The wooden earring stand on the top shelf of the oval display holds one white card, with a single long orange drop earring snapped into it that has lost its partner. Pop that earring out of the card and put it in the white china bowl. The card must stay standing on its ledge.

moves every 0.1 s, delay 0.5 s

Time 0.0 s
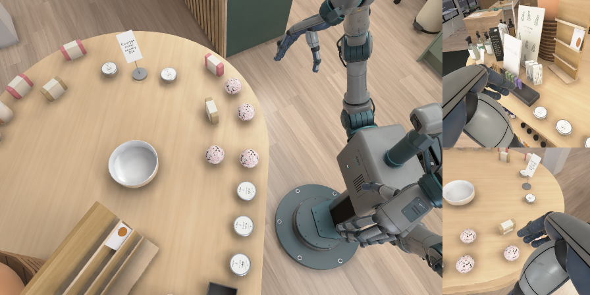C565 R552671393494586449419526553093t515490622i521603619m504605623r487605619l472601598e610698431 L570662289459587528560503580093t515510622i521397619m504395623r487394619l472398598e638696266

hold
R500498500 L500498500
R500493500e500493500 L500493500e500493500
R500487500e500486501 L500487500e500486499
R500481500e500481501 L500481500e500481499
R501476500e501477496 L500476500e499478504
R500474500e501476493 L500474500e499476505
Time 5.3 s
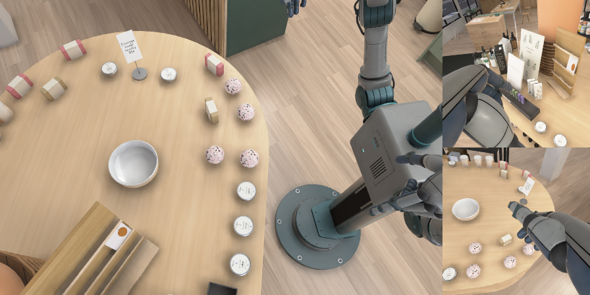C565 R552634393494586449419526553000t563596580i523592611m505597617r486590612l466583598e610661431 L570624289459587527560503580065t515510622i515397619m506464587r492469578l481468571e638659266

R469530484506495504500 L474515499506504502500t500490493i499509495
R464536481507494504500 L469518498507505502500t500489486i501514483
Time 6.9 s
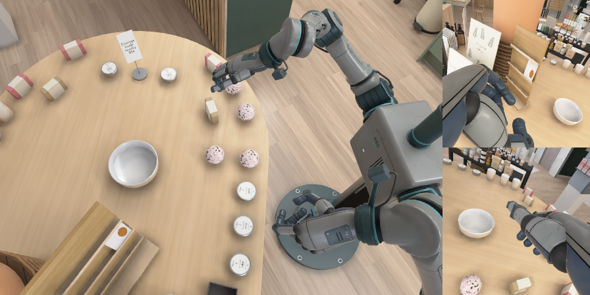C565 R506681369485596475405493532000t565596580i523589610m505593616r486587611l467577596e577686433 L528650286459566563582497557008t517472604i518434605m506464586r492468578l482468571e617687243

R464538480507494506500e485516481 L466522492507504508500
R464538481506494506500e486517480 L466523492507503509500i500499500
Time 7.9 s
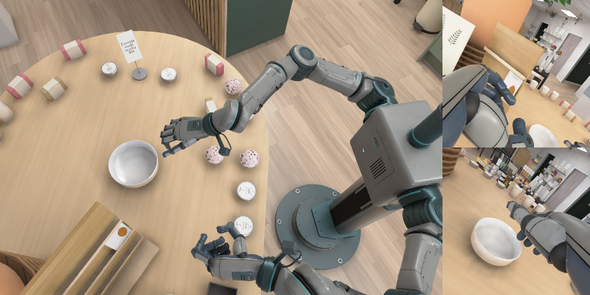C565 R467721349471596496404471505000t565596580i523589610m505593616r486587611l467577596e561704412 L491672279456535583590511543007t517471604i518434605m506464587r491469578l481468571e605709240

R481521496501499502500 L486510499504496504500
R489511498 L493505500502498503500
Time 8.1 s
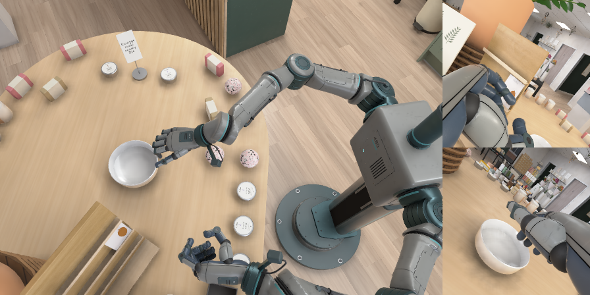C565 R460729346468595498405468501000t565596580i523589610m505593616r486587611l467577596e559707406 L484677278452527584588515545007t517471604i518434605m506464587r491469578l481468571e603713241

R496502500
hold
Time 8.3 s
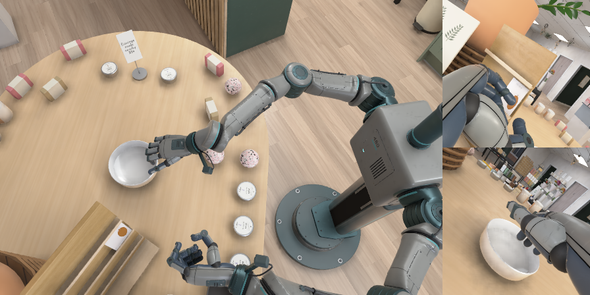C565 R453736344468595499405468500000t565596580i523589610m505593616r486587611l467577596e558711399 L477681277448519583585518549007t517471604i518434605m506464587r491469578l481468571e600716242

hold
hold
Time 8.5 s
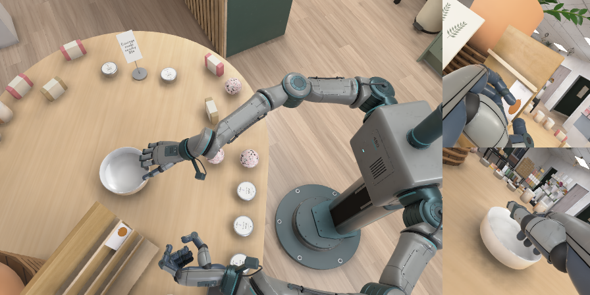C565 R448742342467594499406467499000t565596580i523589610m505593616r486587611l467577596e558714393 L473684277445515582583520552007t517471604i518434605m506464587r491469578l481468571e599718243

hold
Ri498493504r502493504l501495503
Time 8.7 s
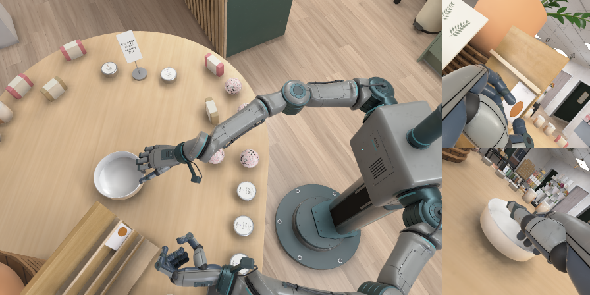C565 R446744342466594500406466498000t565596580i523589610m505593616r486587611l467577596e558714391 L471685277444513582582521553007t517471604i518434605m506464587r491469578l481468571e598718244

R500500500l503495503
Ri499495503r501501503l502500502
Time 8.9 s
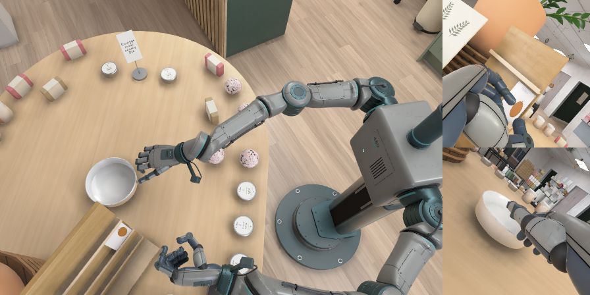C565 R446743342466594499406466498000t565596580i523589610m505593616r486587611l467577596e558714391 L472684277444513582582521553007t517471604i518434605m506464587r491469578l481468571e598718244

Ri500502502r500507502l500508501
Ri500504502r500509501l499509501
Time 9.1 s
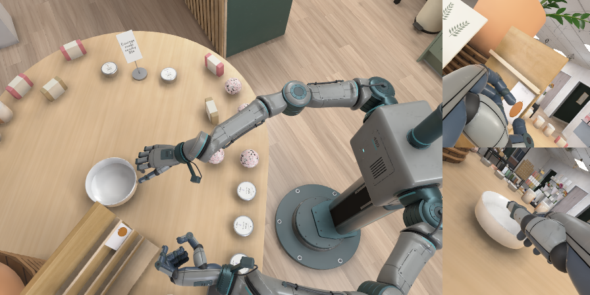C565 R446743342466594499406466498000t565596580i523589610m505593616r486587611l467577596e558714391 L471684277444513582582521553007t517471604i518434605m506464587r491469578l481468571e598718244

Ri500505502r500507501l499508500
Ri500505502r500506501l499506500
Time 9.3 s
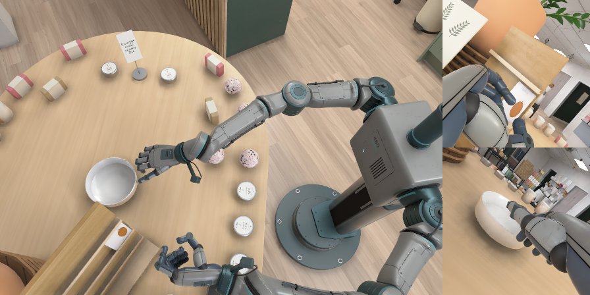C565 R446743342466594499406466499000t565596580i522584613m505593616r487582614l469573599e558714391 L471684277444513582582521553007t517471604i518434605m506464587r491469578l481468571e598718244

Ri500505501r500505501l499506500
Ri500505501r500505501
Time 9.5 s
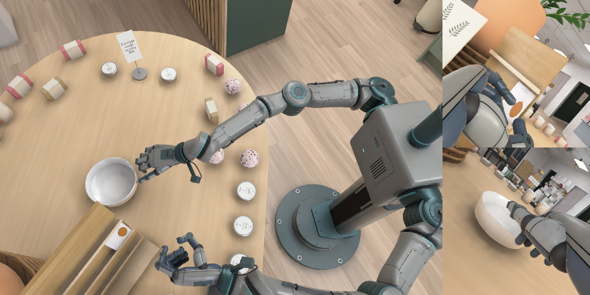C565 R446743342466594499406466499000t565596580i522583614m505593616r487585615l470576600e558714391 L472684277444513582582521553007t517471604i518434605m506464587r491469578l481468571e598718244

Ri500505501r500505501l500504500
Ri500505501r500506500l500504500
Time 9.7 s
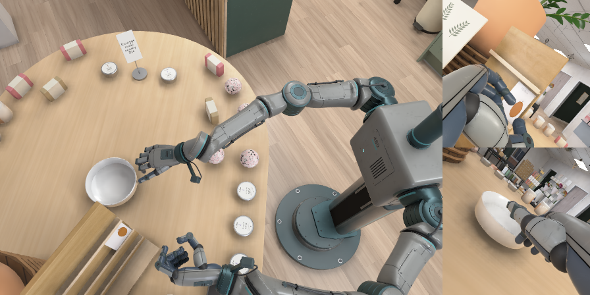C565 R446743342466594499406466499000t565596580i522587615m505593616r487590616l469582600e558714391 L471684277444513582582521553007t517471604i518434605m506464587r491469578l481468571e598718244

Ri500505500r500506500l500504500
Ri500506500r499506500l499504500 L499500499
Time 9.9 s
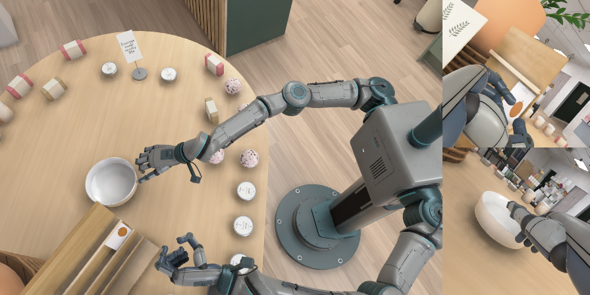C565 R446743342466594499406466499000t565596580i522590617m505593616r487594617l468585600e558714391 L471684277444513582582521553007t517471604i518434605m506464587r491469578l481468571e598718244

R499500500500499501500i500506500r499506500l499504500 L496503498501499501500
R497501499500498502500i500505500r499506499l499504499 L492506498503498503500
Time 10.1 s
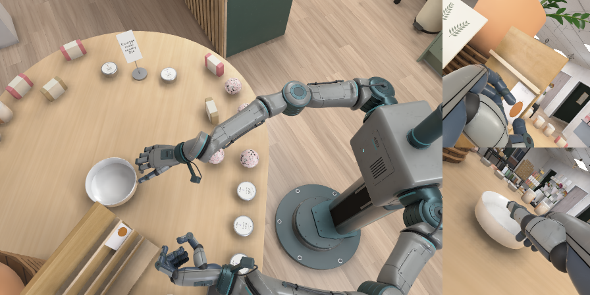C565 R446743342466594499406466499000t565596580i522593617m505593616r487597617l468588600e558714391 L471684277444513582582521553007t517471604i518434605m506464587r491469578l481468571e598718244

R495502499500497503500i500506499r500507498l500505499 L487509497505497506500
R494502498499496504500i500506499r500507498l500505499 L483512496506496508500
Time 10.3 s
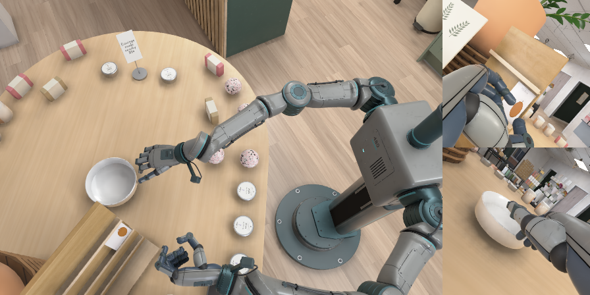C565 R446743342466594499406466499000t565596580i522596617m505593616r487600617l468590600e558714391 L471684277444513582582521553007t517471604i518434605m506464587r491469578l481468571e598718244

R492502498499494504500i500506499r500506498 L480515497506493508500
R491503498499494505500i501505498r500505498l499504498 L480513501506491507500
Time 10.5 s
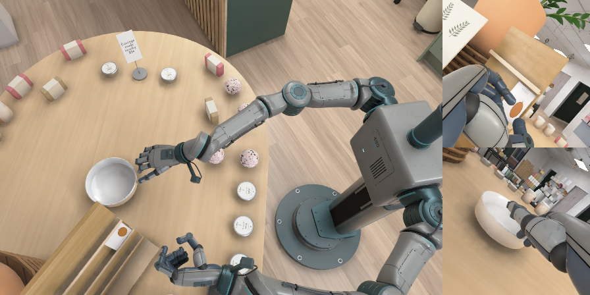C565 R446743342466594499406466498000t565596580i522599617m505593616r487604617l468593600e558714391 L471684276444512582582521553007t517471604i518434605m506464587r491469578l481468571e598718244

R493502498499495505500i501506498r500505498l499505497 L485508508505492505500
R495501499499496504500i501506498r500504498l499505497 L490505504503493503500
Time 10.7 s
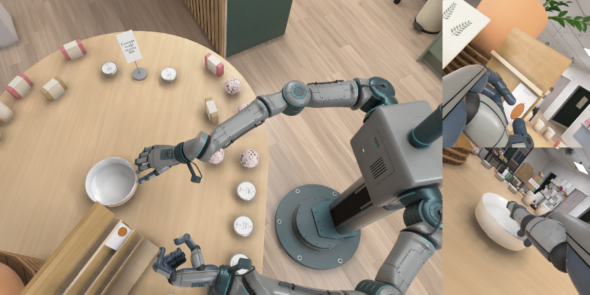C565 R445743342463593499407463496000t565596580i522604617m505593616r486609616l467596599e558715392 L468686276441507581580523556007t517471604i518434605m506464587r491469578l481468571e596721245

R496500499499496504500i500505498 L492504496503492501500e500468505
R495501498499496504500i500504498 L491505497503492500500e498475509
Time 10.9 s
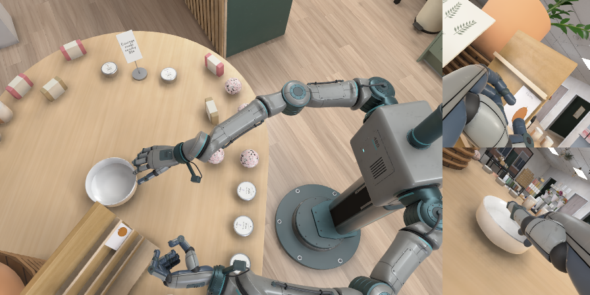C565 R443744341461592496408461492000t565596580i522608616m505593616r486613615l467599599e558716392 L464689275438500578576525561007t517471604i518434605m506464587r491469578l481468571e594724248

R493503497499494504500r500501500l500501499 L487507502503490498500
R491504497499493505500l500501500 L484507506502488496500
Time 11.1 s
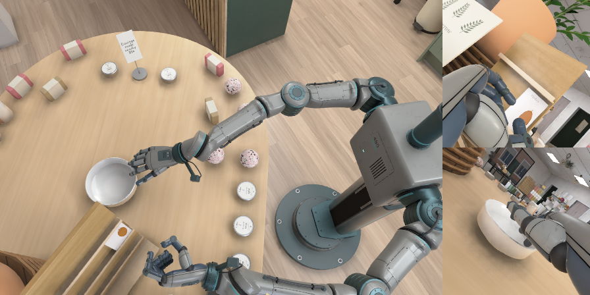C565 R441744340458590494410457489000t565596580i523611615m505593616r486616614l466602597e558716392 L460691277433494574571525566007t517471604i518434605m506464587r491469578l481468571e593721249

R492503498499494505500 L485506508501489494500
R493501499499496504500l500501499 L488504508501491492500
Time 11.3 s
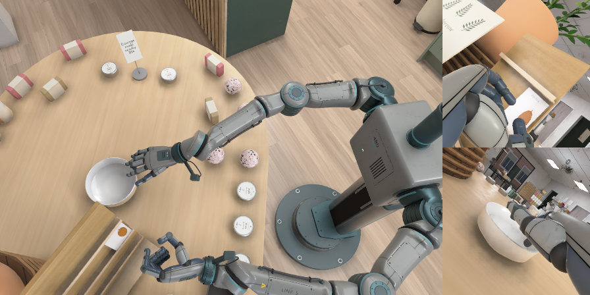C565 R441744340456590493411455487000t565596580i523615614m505593616r486618613l466604596e558717392 L459691276431493572568525569007t517471604i518434605m506464587r491469578l481468571e593717249

R495500498499497503500l499502499 L491502506501494493500
R497501497500497503500 L494501504500496495500
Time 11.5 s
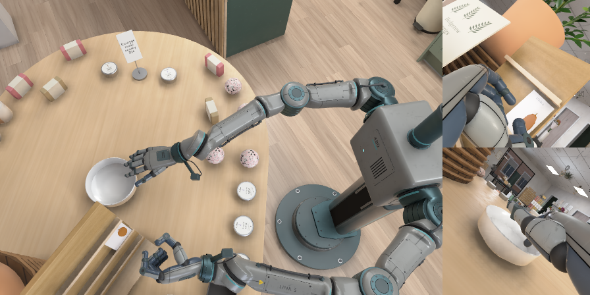C565 R439745339453588490414452483000t565596580i523617613m505593616r486619613l466605595e558718392 L456693276425491565563522575008t517471604i518434605m506464587r491469578l481468571e591709253

L497501502500498497500
L499501502
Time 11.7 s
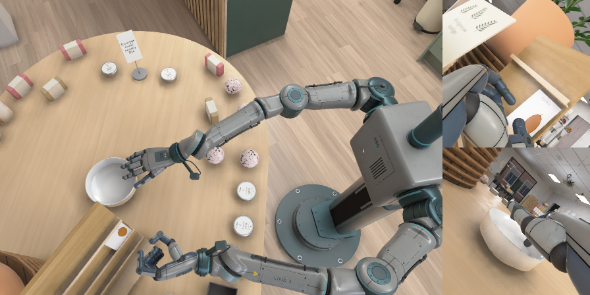C565 R437745339450586487417449480000t565596580i523618612m505593616r486619613l466606595e558720391 L452695277419493559557519580008t517471604i518434605m506464587r491469578l481468571e589703258

hold
hold
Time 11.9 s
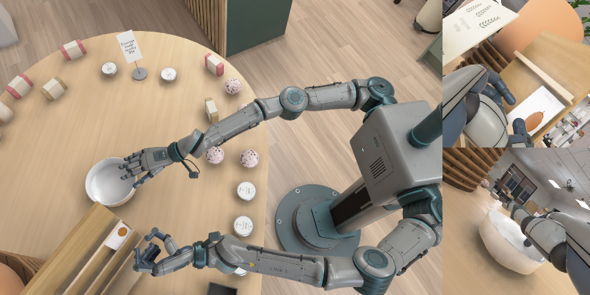C565 R436745339449585486418447478000t565596580i523618612m505593616r486619613l466607595e558721389 L450695278416497555554515583008t517471604i518434605m506464587r491469578l481468571e588699263

R500505500
R500511500
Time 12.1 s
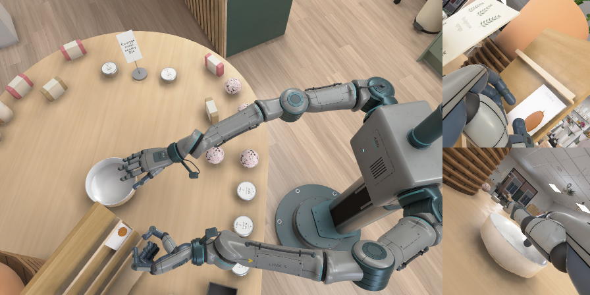C565 R435746338448584485419446476000t565596580i523618612m505593616r486619613l465608594e558721389 L449696278415499553553514584008t517471604i518434605m506464587r491469578l481468571e587698265

R500514500
R500513500
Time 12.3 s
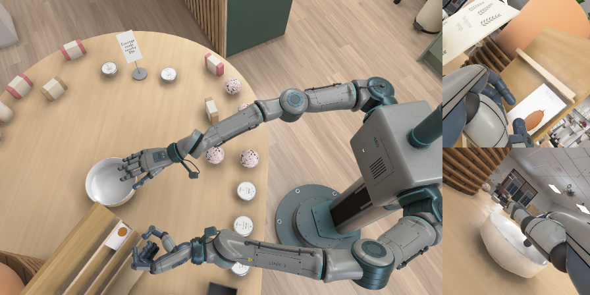C565 R435746338448584485419446476000t565596580i523618612m505593616r486619613l465608594e558721389 L449696279415499553553514584008t517471604i518434605m506464587r491469578l481468571e587698265

R503511500501500498500
R506506500502500497500e499502509
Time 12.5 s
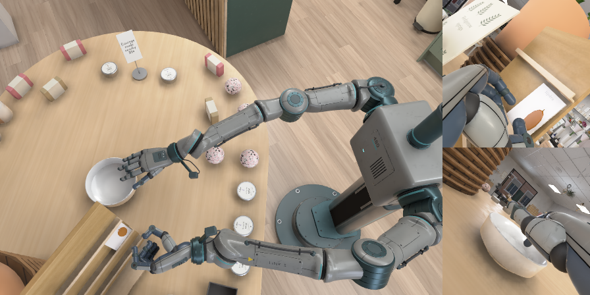C565 R435746338448584485420445477000t565596580i523618612m505593616r486619613l465608594e558721389 L449696279415499553553514584008t517471604i518434605m506464587r491469578l481468571e587697265

R509501501503501496500
R510499501503501496500
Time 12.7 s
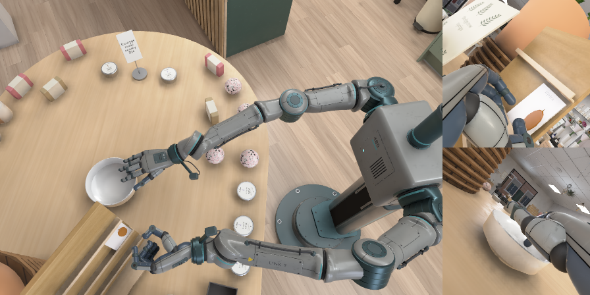C565 R435749338448584485420446477000t565596580i523618612m505593616r486619613l465608594e558723389 L449696279415499553553514584008t517471604i518434605m506464587r491469578l481468571e587697265

R511498501504501495500
R511498500504501495500
